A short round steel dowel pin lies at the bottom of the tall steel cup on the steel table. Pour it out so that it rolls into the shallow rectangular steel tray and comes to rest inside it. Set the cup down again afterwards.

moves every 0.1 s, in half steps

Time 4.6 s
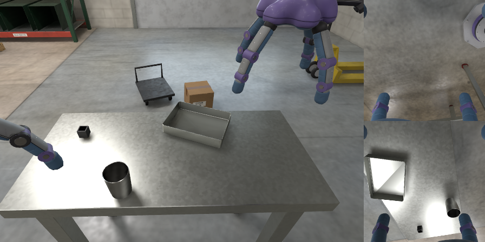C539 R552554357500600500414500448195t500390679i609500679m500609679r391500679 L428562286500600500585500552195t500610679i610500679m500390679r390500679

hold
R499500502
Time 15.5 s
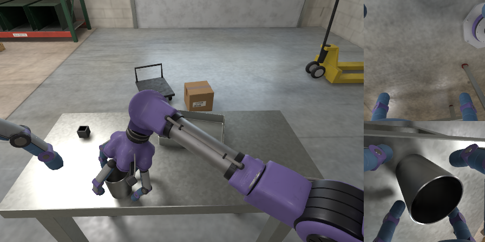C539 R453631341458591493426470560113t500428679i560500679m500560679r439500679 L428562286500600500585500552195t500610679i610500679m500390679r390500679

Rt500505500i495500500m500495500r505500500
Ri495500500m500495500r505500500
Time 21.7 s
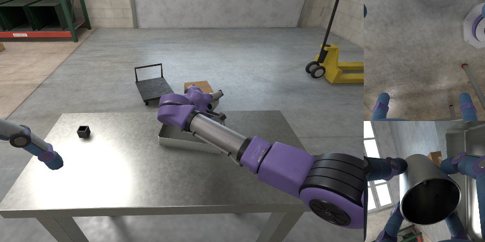C539 R523619419543543580424564507063t500453678i545500678m500536678r462500678 L428562286500600500585500552195t500610679i610500679m500390679r390500679

R497514490529484486500
R498508489527488490500
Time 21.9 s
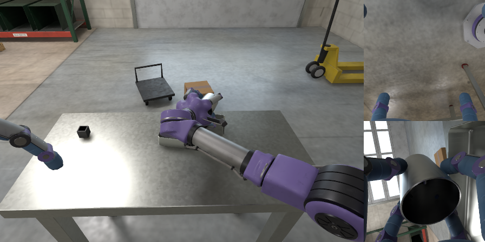C539 R523620418540532586427567509063t500453678i545500678m500536678r462500678 L428562286500600500585500552195t500610679i610500679m500390679r390500679

R499502492523492492500
R499498492520494492500
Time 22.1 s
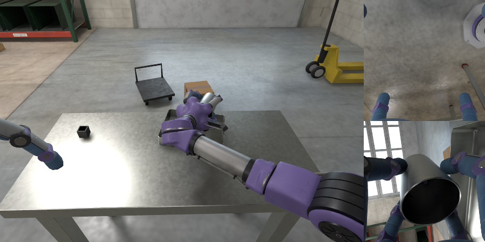C539 R522619417539524589428569513063t500453678i545500678m500536678r462500678 L428562286500600500585500552195t500610679i610500679m500390679r390500679

R497494493519496491500
R497494493519496491500
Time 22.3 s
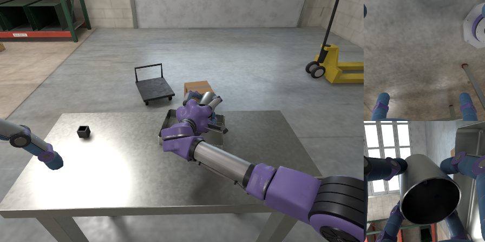C539 R522618416539517591431570516063t500453678i545500678m500536678r462500678 L428562286500600500585500552195t500610679i610500679m500390679r390500679

R497490493517496493500
R499488492519498494500
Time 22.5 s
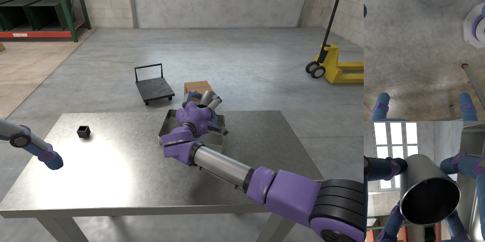C539 R522617416538510592432571520063t500453678i545500678m500536678r462500678 L428562286500600500585500552195t500610679i610500679m500390679r390500679

R497486493520500492500
R496486492519500491500
